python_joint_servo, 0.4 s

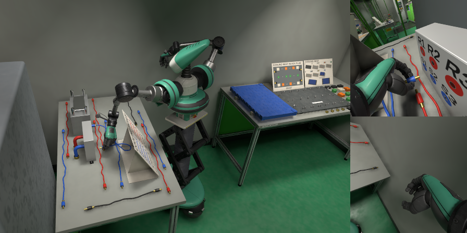R joints -1 131 26 128 103 -55 58, 415 -201 1204, 0 0 -100, 100 0 0, 28, tips 15 25 124, 21 68 125, 4 68 126, -12 69 122, -28 71 109. L joints -14 115 -32 118 -110 80 13, 200 582 911, 8 38 -92, 87 -48 -12, 13, tips 16 -33 124, 23 -61 126, 7 -62 125, -10 -43 56, -22 -42 51. Torso joints 321. Base. Camera -976 1326 2093, 52 -65 -56, -75 -66 8
right.servo_j([-0.019, 2.286, 0.462, 2.241, 1.792, -0.966, 1.012])
right.gripper.move(0.028)
right.move_thumb(0.015, 0.025, 0.124)
right.move_index(0.021, 0.068, 0.125)
right.move_middle(0.004, 0.068, 0.126)
right.move_ring(-0.012, 0.069, 0.122)
right.move_little(-0.028, 0.071, 0.109)
left.servo_j([-0.248, 2.007, -0.562, 2.057, -1.913, 1.404, 0.224])
left.gripper.move(0.013)
left.move_thumb(0.016, -0.033, 0.124)
left.move_index(0.023, -0.061, 0.126)
left.move_middle(0.007, -0.062, 0.125)
left.move_ring(-0.010, -0.043, 0.056)
left.move_little(-0.022, -0.042, 0.051)
torso.move(0.321)
base.move(0.000, 0.000, 0.000)

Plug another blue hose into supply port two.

right.move_thumb(0.015, 0.025, 0.125)
left.servo_j([-0.283, 1.946, -0.608, 2.005, -2.013, 1.330, 0.277])
left.gripper.move(0.001)
left.move_thumb(0.018, -0.050, 0.118)
left.move_index(0.022, -0.053, 0.123)
left.move_middle(0.006, -0.054, 0.121)
left.move_little(-0.021, -0.042, 0.051)
